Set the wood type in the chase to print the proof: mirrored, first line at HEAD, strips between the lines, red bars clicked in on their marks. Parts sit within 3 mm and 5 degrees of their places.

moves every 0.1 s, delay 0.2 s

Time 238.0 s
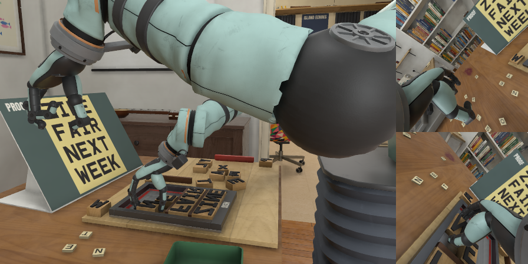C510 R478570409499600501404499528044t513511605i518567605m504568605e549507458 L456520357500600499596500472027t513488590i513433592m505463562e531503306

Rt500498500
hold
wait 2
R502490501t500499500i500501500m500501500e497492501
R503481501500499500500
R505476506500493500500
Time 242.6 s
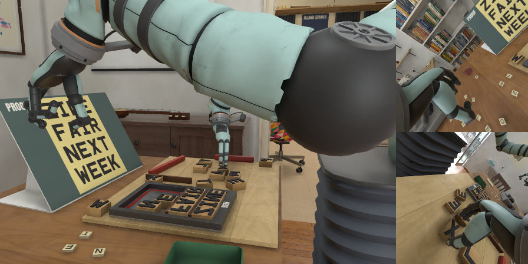C510 R527565486500600498490498401053t513507605i518572606m504572605e589494534 L456520357499600499596500472027t513488590i513433592m505463562e531503306

hold
R501504501
R500509502
R500510502
R501509502
R502507500
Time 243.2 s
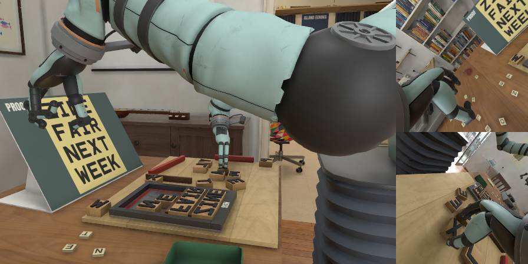C510 R527568486500600498490498401053t513507605i518572606m504572605e588496533 L456520357499600499596500472027t513488590i513433592m505463562e531503306

R501504500
R501501500
R501500500
hold
hold
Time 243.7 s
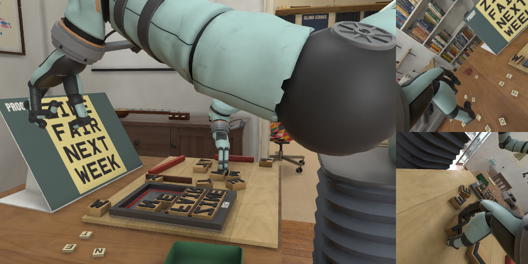C510 R527571487500600498490498401053t513507605i518572606m504572605e588498533 L456520357499600499596500472027t513488590i513433592m505463562e531503306

Rt500504500i500496500m500495500
hold
Rt500504500i500496500
Rt500504500i500495500m500495500
Rt500504500i500495500m500496500
Rt500504500
